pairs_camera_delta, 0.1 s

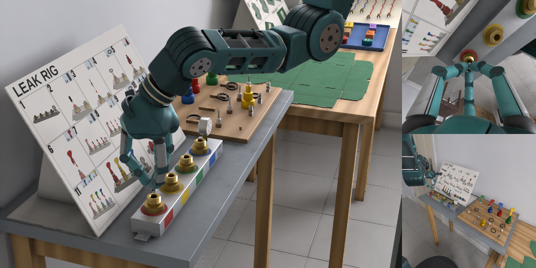R -85 77 1051, 1 90 43, 100 3 -8, 6, tips 0 -11 152, 10 6 152, -10 6 152. Base. Camera 605, 0 -90 -43

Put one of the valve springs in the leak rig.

position x=+0 y=+7 z=+3 rotation rx=+0.0 ry=-0.1 rz=+0.1 grip=-6 thumb thumb_x=-1 thumb_y=+7 thumb_z=-3 index index_x=-8 index_y=-4 index_z=-4 middle middle_x=+9 middle_y=-7 middle_z=-5 | base forward=+0 left=+0 turn_left=+0.0
